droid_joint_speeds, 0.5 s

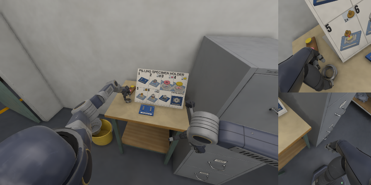R joints 21 96 -93 111 76 -90 155, 408 -17 182, 2 46 -89, 52 -76 -39, 96, tips 15 -12 123, 21 106 124, 4 106 125, -13 107 122, -28 104 102. L joints 44 69 -66 24 85 -48 -21, 670 467 36, 2 -22 -98, -99 -14 1, 38, tips 15 -10 125, 15 -83 125, 6 -44 74, -10 -40 66, -22 -39 59. Torso joints 600. Base. Camera 110 43 653, 69 38 -62, 48 -88 0

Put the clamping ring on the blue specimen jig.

[0.00, 0.00, 0.00, 0.00, 0.00, 0.00, 0.00, 0.00, 0.000, 0.000, 0.000, 0.000, 0.000, 0.000, 0.000, 0.000, 0.000, 0.000, 0.000, 0.000, 0.000, 0.000, 0.000, -0.06, -0.03, 0.05, -0.12, 0.03, 0.05, -0.12, 0.60, 0.000, 0.000, 0.000, 0.000, 0.000, 0.000, 0.000, 0.000, 0.000, 0.000, 0.000, 0.000, 0.000, 0.000, 0.000, 0.000, 0.000, 0.000, 0.000]
